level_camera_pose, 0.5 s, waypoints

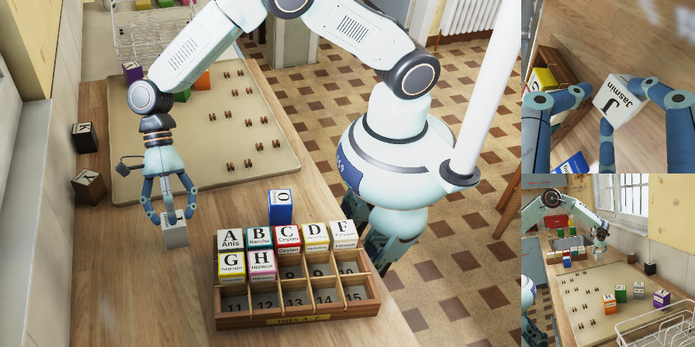R -186 685 603, 16 76 -62, -19 64 74, 50, tips 0 -29 147, 32 16 147, -32 16 147. Base. Camera 764, 0 68 73, 100 0 0
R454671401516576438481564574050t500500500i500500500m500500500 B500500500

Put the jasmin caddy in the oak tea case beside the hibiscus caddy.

R454668402516576438481564574014t500524487i463481478m537481478
